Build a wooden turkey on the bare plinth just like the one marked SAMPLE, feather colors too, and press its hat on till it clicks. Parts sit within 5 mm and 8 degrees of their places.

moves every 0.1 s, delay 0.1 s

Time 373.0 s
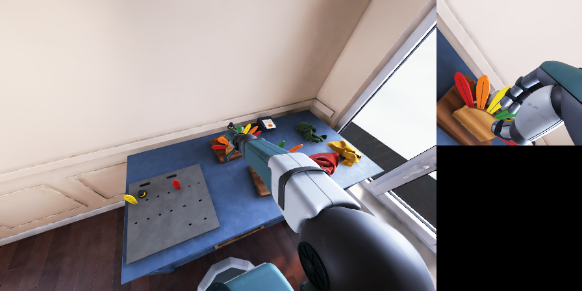C550 R518638369515595527462480590023t515528624i521566626m504566626e535549254 E570550

B430500500
B428500501
B427500501
B426500501
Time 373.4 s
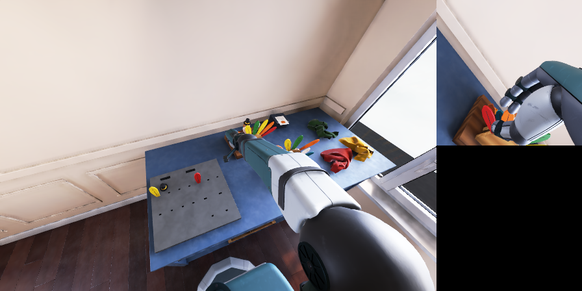C550 R518638370515595527462480590023t515528624i521566626m504566626e535549254 E570550

B426500500
B426500500
B427500500
B428500501
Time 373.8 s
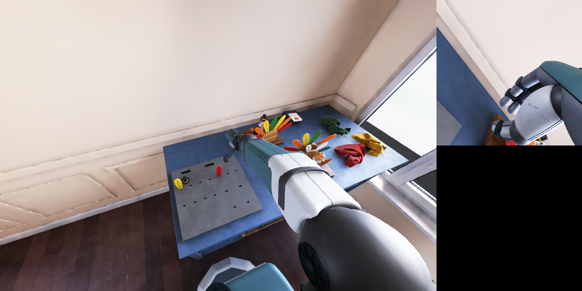C550 R518638370515595527462480590023t515528624i521566626m504566626e535549254 E570550

B429500501
B431500500
B434500500
B437500500
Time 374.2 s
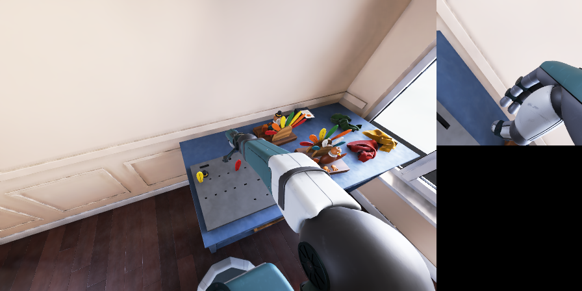C550 R518638370515595527462480590023t515528624i521566626m504566626e535549254 E570550

B441500501
B444500500
B448500500
B453500500
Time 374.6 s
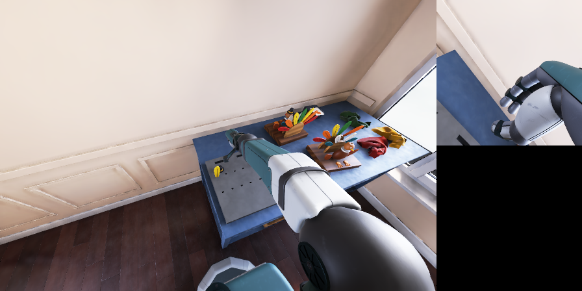C550 R518638370515595527462480590023t515528624i521566626m504566626e536549254 E570550

B458500501
B462500500
B468500500
B474500500
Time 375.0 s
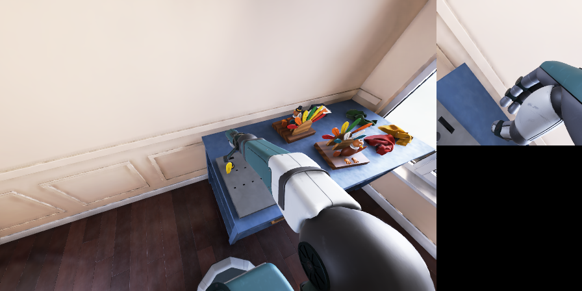C550 R518638370515595527462480590023t515528624i521566626m504566626e536549255 E570550

B480500500
B485500500
B491500500
hold
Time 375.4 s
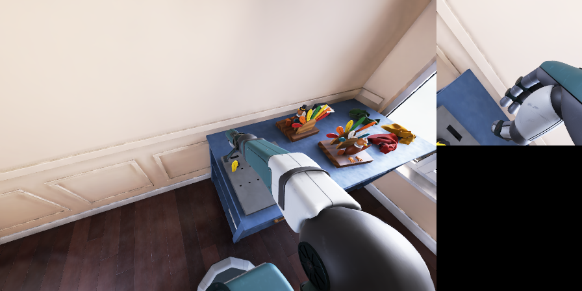C550 R518638370515595527462480590023t515528624i521566626m504566626e536549255 E570550

hold
R507522501
R512543501500501499500
R515554504500501498500
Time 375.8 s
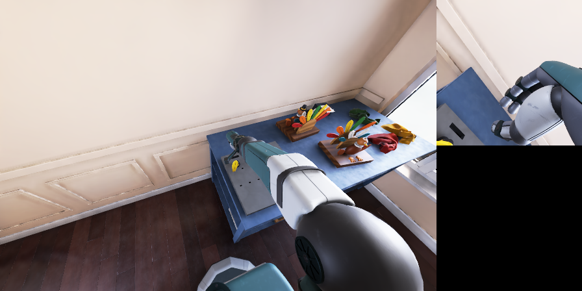C550 R520647370516595527463480591023t515528624i521566626m504566626e536552258 E570550

R514554506501501498500
R511549504
R507541502
R504524500500500499500
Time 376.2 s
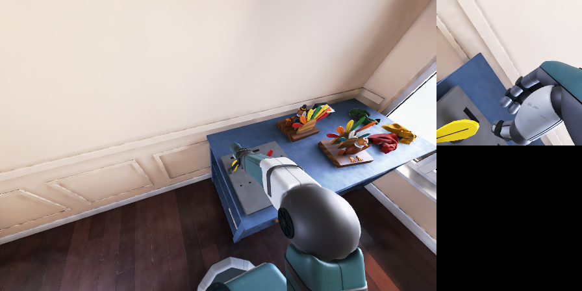C550 R525668372518594528463480591023t515528624i521566626m504566626e536562268 E570550

hold
hold
hold
hold
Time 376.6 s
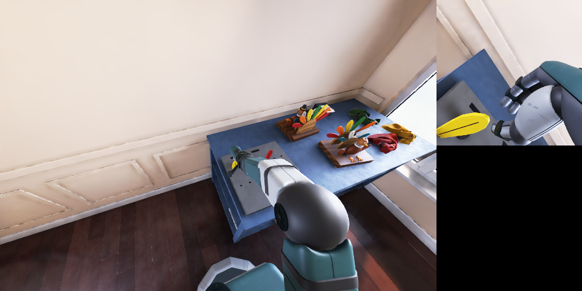C550 R525670372518594528463481591023t515528624i521566626m504566626e536563269 E570550

hold
R497518500
R495536500
R496542500500500500500
R497536498500500500500
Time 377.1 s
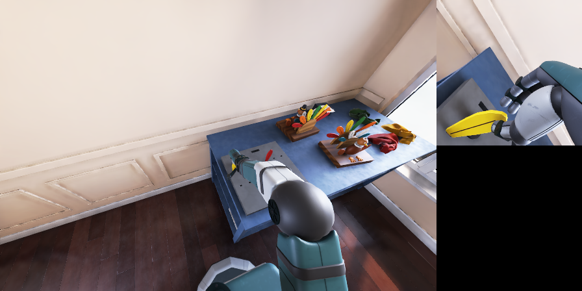C550 R524682372518594527462481591023t515528624i521566626m504566626e535570274 E570550

R498521497
hold
hold
hold
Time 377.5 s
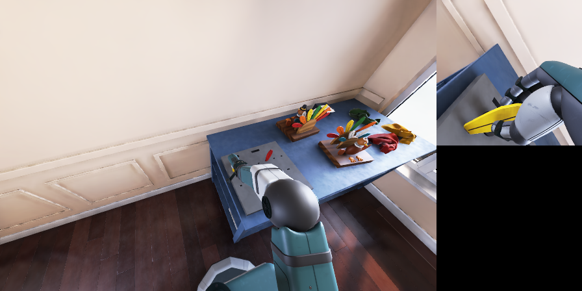C550 R523687371518594528462481591023t515528624i521566626m504566626e535574276 E570550

hold
R500500500t500504500i500495500m500494500
hold
Rt500504501i500494500m500494500
Rt500504501i500494500m500494500
Rt500504500i500494500m500494500
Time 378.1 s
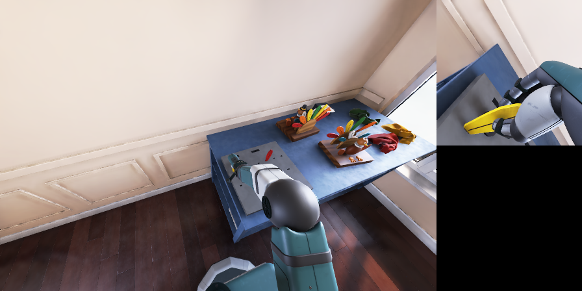C550 R523687371518594528462481591013t515532625i521560626m504559626e535574276 E570550

R500500500500500500500t500506500i500494500m500494500
Rt500506499i500494499m500494499
Rt500504500i500495500
Rt500504498i500497498m500498498
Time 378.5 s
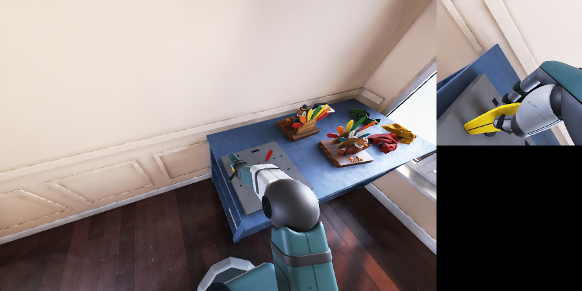C550 R523687371518594528462481591003t515536625i521554626m504553626e535574276 E570550

Rt501509496i499495497m501498498
R500499499t501512495i499494496m501497498
R500493499i499494498
R500487499t501510497
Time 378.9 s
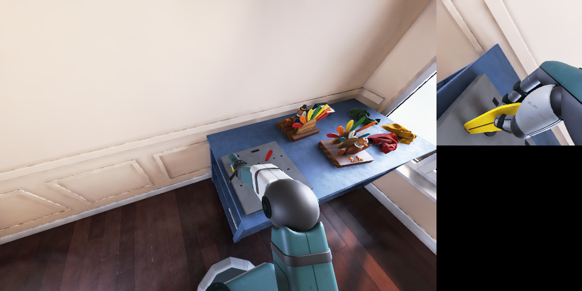C550 R523687371518595527462481591002t515537624i521554625m504554625e535573276 E570550

R500483499
R500479499i500493497
R498468498500500501500
R495457496499501502500
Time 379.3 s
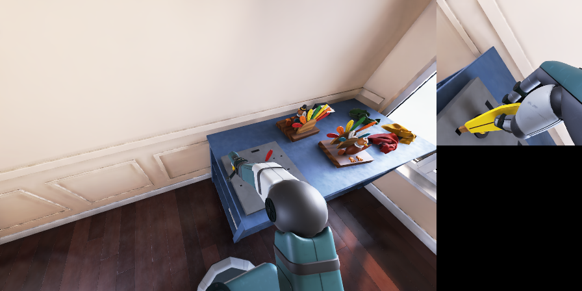C550 R523679371518594528462481591002t515537624i521553625m505553625e535567271 E570550

R491451493499501502500
R489451492499500503500
R488450493498501503500
R487450493498501503500
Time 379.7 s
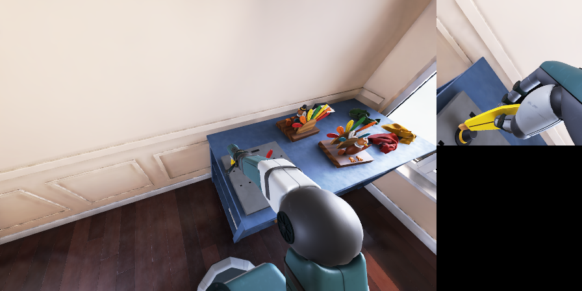C550 R519658368514595526464480591002t515537624i522553625m505553625e535555261 E570550

R487447494498501504500
R487446494498501504500
R487447493498501503500
R488449493499500503500
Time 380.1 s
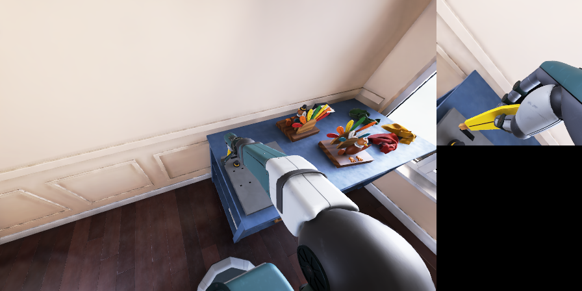C550 R514635365510597524466481592002t515537624i522553625m505553625e535546250 E570550

R488450493499500502500
R489454494499500502500
R493471497
R497490499
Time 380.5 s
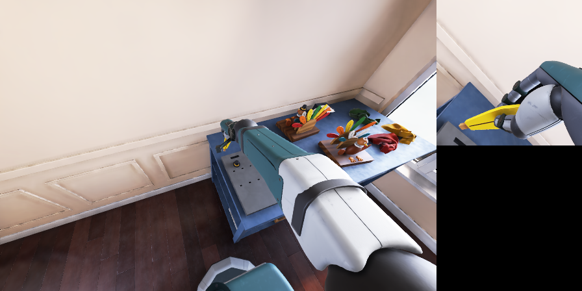C550 R509615363506597523467481592002t515537624i522553625m505553625e535542243 E570550

hold
hold
hold
hold
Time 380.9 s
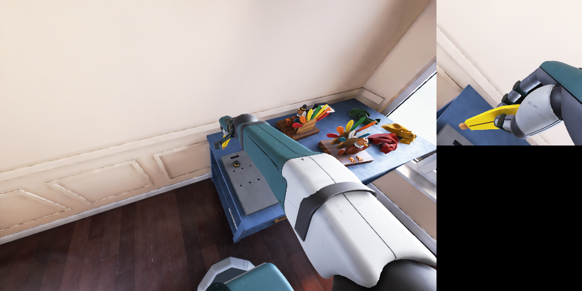C550 R509614362506597522467481592002t515537624i522553625m505553625e535541243 E570550

hold
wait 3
B504500500
B509500500
R501500500 B514500500
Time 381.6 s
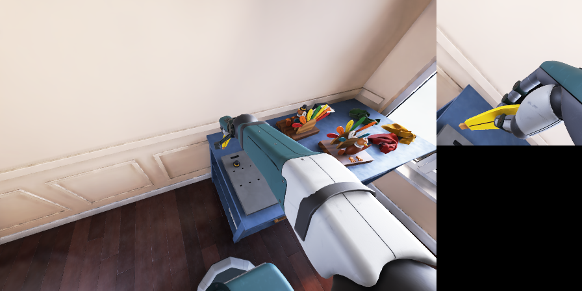C550 R509614362506597522467481592002t515537624i522553625m505553625e536541243 E570550

Rt502511497i499495498m500496498 B519500499
B524500499
B529500499
B533500500
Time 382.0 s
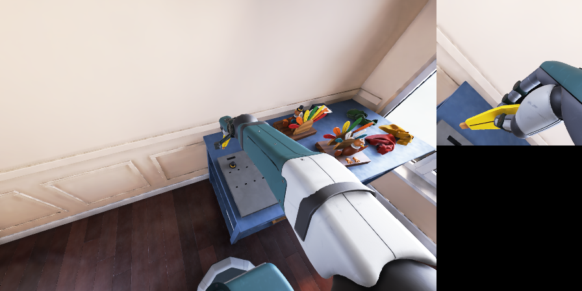C550 R509614362506597522467481592001t516537624i521554625m504553625e537541243 E570550

B537500499
B541500499
B546500499
B550500499
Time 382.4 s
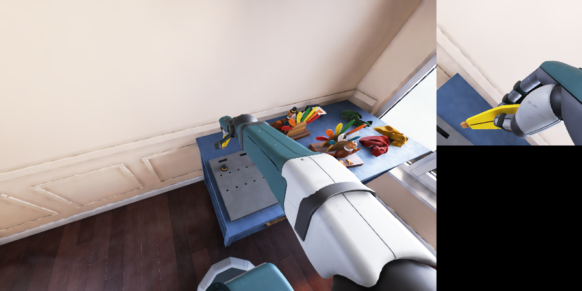C550 R509614362506597522467481592001t516537624i521554625m504553625e538541244 E570550

B553500499
B556500499
B560500499
B563500498
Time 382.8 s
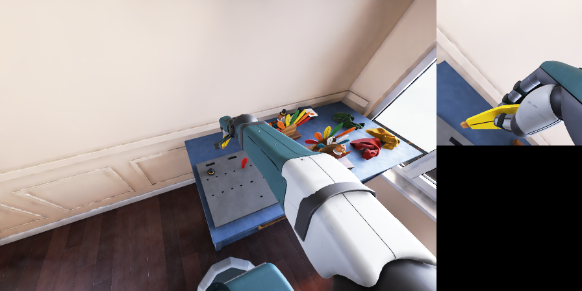C550 R509614362506597522467481592001t516537624i521554625m504553625e538541244 E570550

B565500498
B567500498
B570500498
B571500498
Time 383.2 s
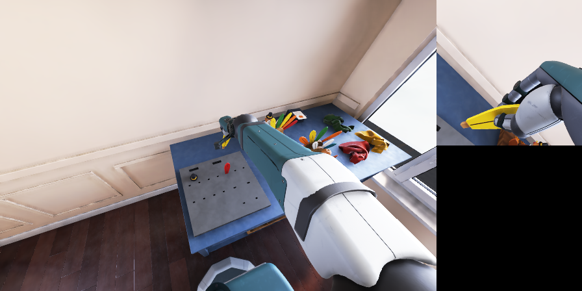C550 R509614362506597522467481592001t516537624i521554625m504553625e539541244 E570550

B573500499
B574500499
B575500498
B575500498
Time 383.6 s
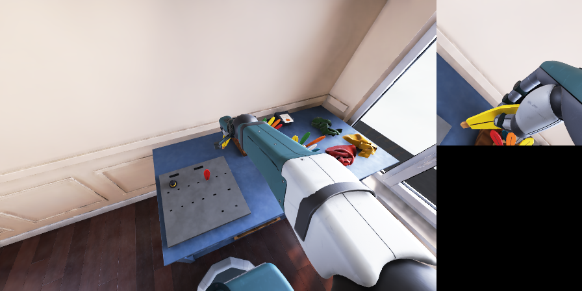C550 R508614362506597522467481592001t516537624i521554625m504553625e539541244 E570550

B575500498
B575500498
B575500498
B574500498
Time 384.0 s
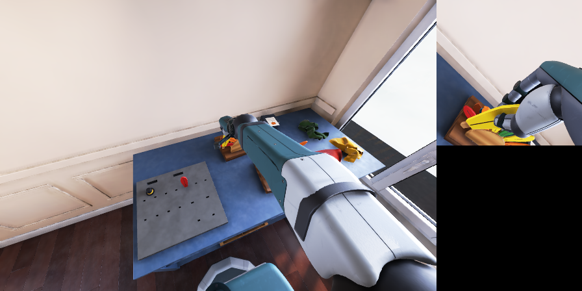C550 R508614362506597522467481592001t516537624i521554625m504553625e539541244 E570550

B573500498
B572500499
B570500499
B568500498
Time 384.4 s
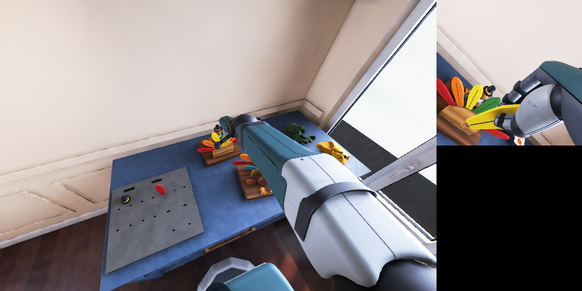C550 R508614362506597522467481592001t516537624i521554625m504553625e538541244 E570550

B566500498
B563500499
B560500499
B557500499
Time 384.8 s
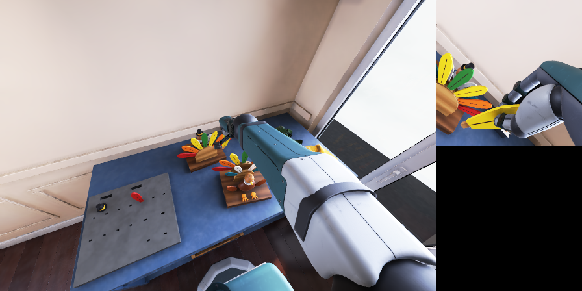C550 R508614362506597522467481592001t516537624i521554625m504553625e538541244 E570550

B554500498
B550500499
B546500499
B542500499
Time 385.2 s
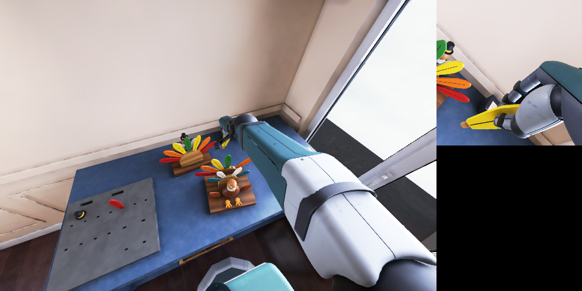C550 R508614362506597522467481592001t516537624i521554625m504553625e537541243 E570550

B539500499
B534500499
B529500499
B525500499
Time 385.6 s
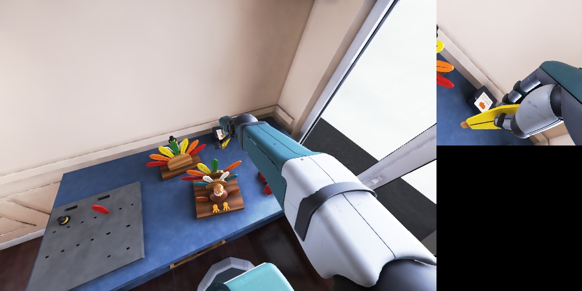C550 R508614362506597522467481592001t516537624i521554625m504553625e534541242 E570550

B520500500
B515500500
B510500500
B506500500
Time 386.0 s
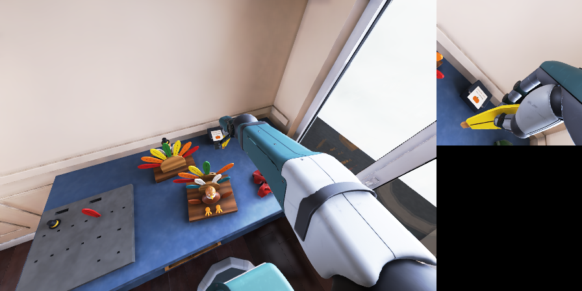C550 R508614362506597522467481592001t516537624i521554625m504553625e535541243 E570550

hold
hold
hold
hold
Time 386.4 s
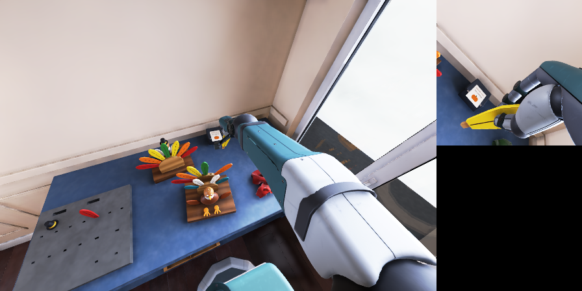C550 R508614362506597522467481592001t516537624i521554625m504553625e535541243 E570550

hold
R496516493498501502500
R492532487496503504500
R490539484495505506500
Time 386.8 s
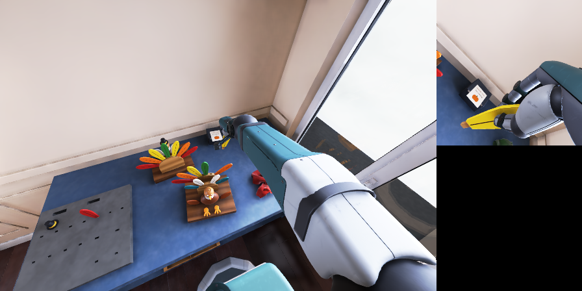C550 R507619360505598520469482593001t516537624i521554625m504553625e534542243 E570550

R489541483494506507500
R488542484493506507500
R486541487493506507500
R487536491495504505500t500510497m500497499
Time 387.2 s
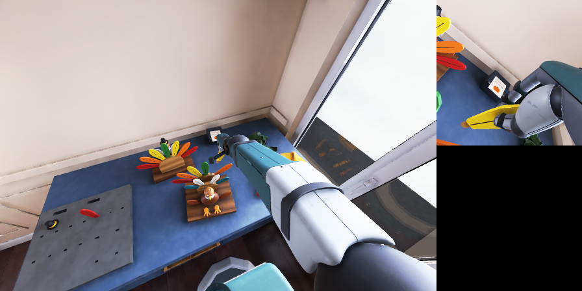C550 R502637353496599511478488597001t516537624i521554625m504553625e532544247 E570550

R489527495
R493514497499500501500
R497505498
hold
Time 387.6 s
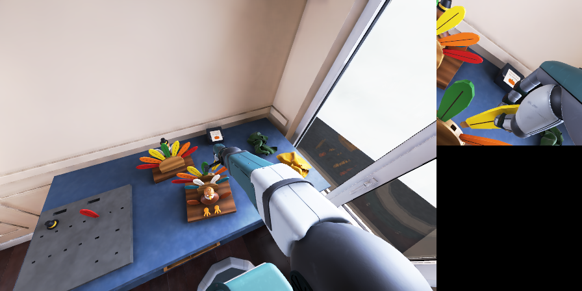C550 R498647351493599507481491598002t515537624i521554625m504554626e530547250 E570550

hold
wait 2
R501499501
hold
R501499500
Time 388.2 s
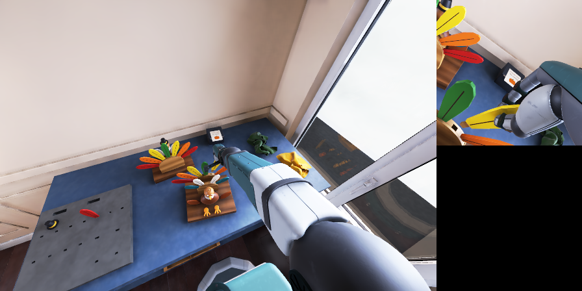C550 R498647351493599507481491598002t515537624i521554625m504554626e530547250 E570550

hold
hold
hold
R498508498
R496514496
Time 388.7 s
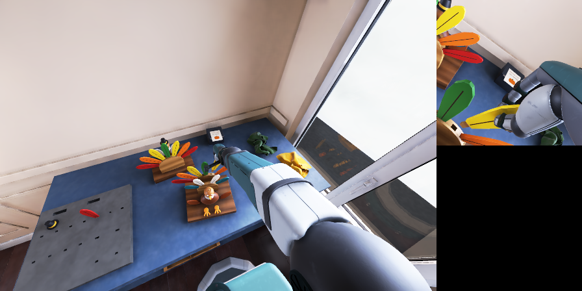C550 R498648351493599507481491598002t515537624i521554625m504554626e530547250 E570550

R497511496501499500500
hold
R500500499500500500500
hold
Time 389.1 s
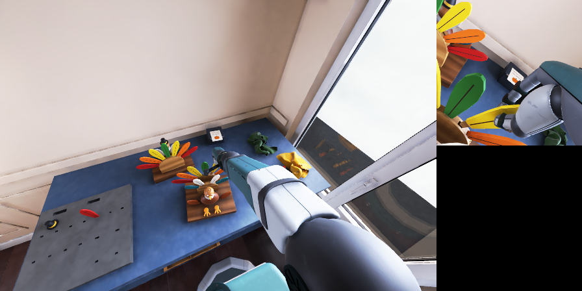C550 R497650350493599508480491598002t515537624i521554625m504554626e529547251 E570550

hold
R500500501
R500500501
R499501500
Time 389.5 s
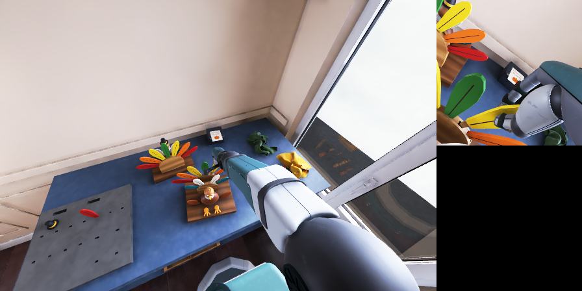C550 R497651350493599508480491598002t515537624i521554625m504554626e529548251 E570550

R499502500
R499503500
R500503500
R499503499
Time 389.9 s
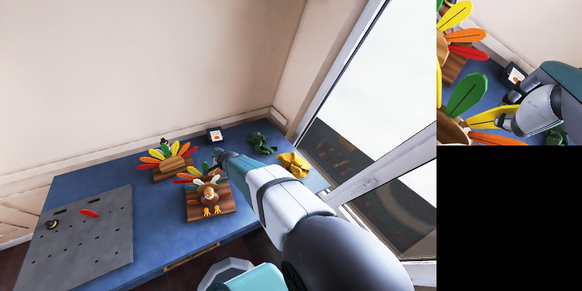C550 R497652350492599508480491598002t515537624i521554625m504554626e529548252 E570550

R499503499
hold
hold
hold
R498503499
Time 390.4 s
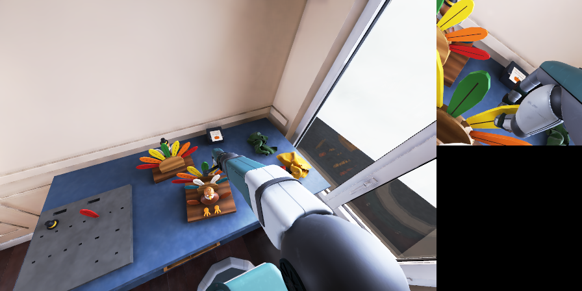C550 R497653350492599508480491598002t515537624i521554625m504554626e529548252 E570550

R497507499499499500500
R497508499
R498507499
R499504499
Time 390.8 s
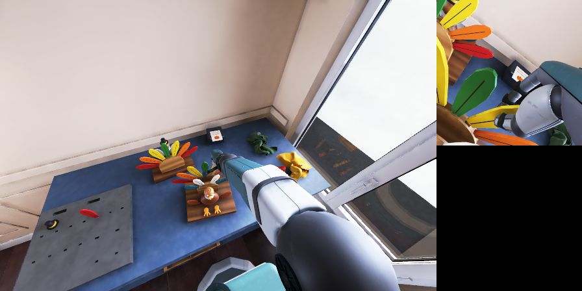C550 R496656350492599507479492597002t515537624i521554625m504554626e528550254 E570550

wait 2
Rt500505498i500497499m500498499
Rt501500500i500499500m500499500
Rt500498500i500502500m500502500
Rt500496500i500504500m500505500
Rt500491500i500511500m500507499
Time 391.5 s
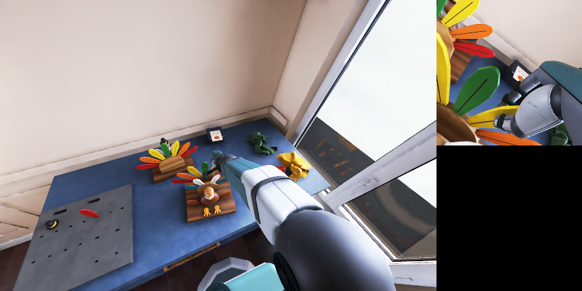C550 R495656350492599507479492597005t516535625i521555625m504555626e528550254 E570550

Rm500510500
Rt500496500
hold
hold
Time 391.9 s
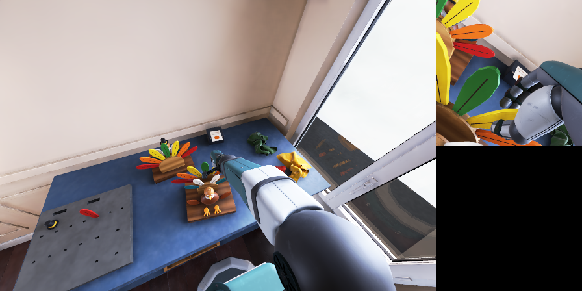C550 R495656350492599507479492597022t516528625i521565625m504565625e528550254 E570550

hold
R503495500
R507486502500501500500
R510478503500502500500
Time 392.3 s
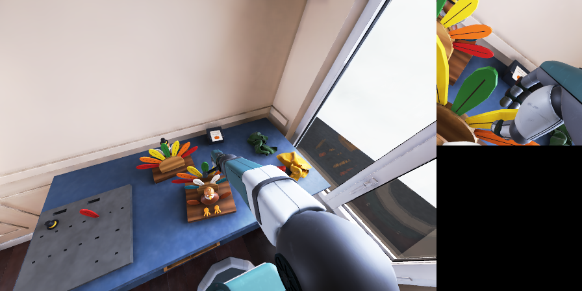C550 R497653350493599507480492598022t516528624i521566625m504565626e529549253 E570550

R512474503500502500500
R518472507502501498500
R528471514504499495500
R538473521506497491500
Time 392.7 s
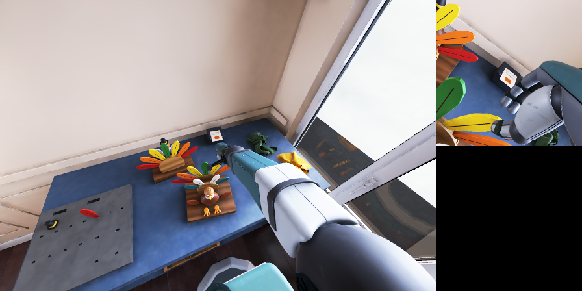C550 R505642354496599510481489598022t516528624i521566625m504565626e533545249 E570550

R542479527508494488500
R544486529509493486500
R545489530509493486500
R544488530508495487500
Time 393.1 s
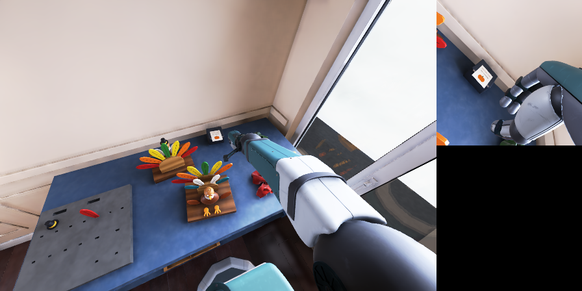C550 R523634366513597522469483593022t515528624i521566625m504565626e538546251 E570550

R542485528506497489500
R532487520504498492500
R516493508502499496500
R505498501
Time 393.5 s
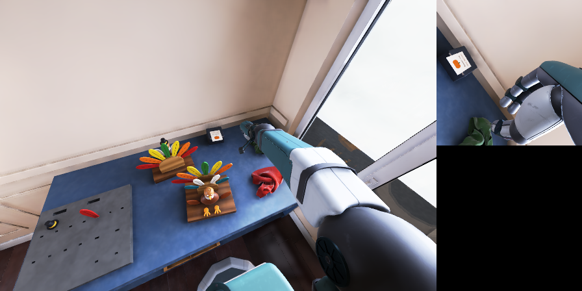C550 R536629375524593529464481591022t515528624i521566625m504565626e541549254 E570550

hold
hold
hold
hold
B497500500
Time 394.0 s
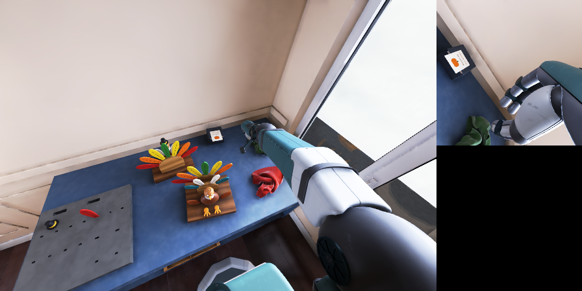C550 R537629375524593529464481591022t515528624i521566625m504565626e541549254 E570550

B493500500
B487500500
B482500501
B476500502
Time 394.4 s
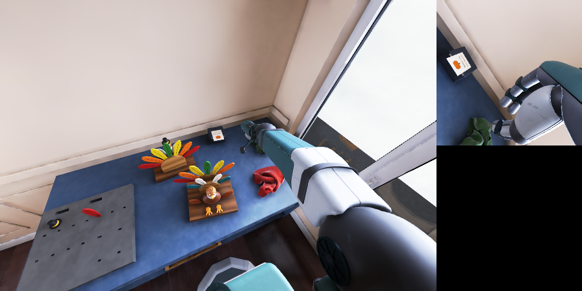C550 R536629375524593529464481591022t515528624i521566625m504565626e541549254 E570550

B471500502
B466500502
B461500502
B457500503
